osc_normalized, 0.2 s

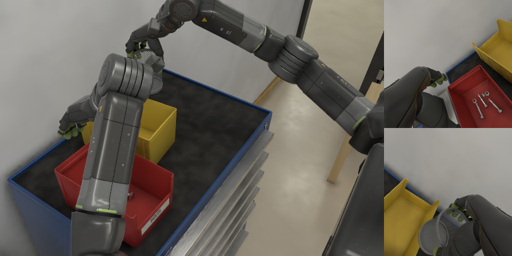R 660 -190 235, 0 0 -100, 100 7 0, 70, tips 15 7 125, 21 91 126, 4 93 125, -13 90 122, -28 89 109. L 552 104 244, 0 0 -100, -100 0 0, 96, tips 15 12 123, 21 -106 124, 4 -106 125, -13 -107 122, -28 -104 102. Camera 109 476 770, 38 -64 -66, -84 -54 4

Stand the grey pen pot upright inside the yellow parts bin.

[0.012, 0.111, -0.010, 0.000, 0.003, 0.010, -0.15, 0.000, 0.000, 0.000, 0.000, 0.000, 0.000, 0.000, 0.000, 0.000, 0.000, 0.000, 0.000, 0.000, 0.000, 0.000, 0.000, 0.003, 0.000, 0.000, 0.000, 0.000, -1.00, 0.000, 0.000, 0.000, 0.000, 0.000, 0.000, 0.000, 0.000, 0.000, 0.000, 0.000, 0.000, 0.000, 0.000, 0.000]
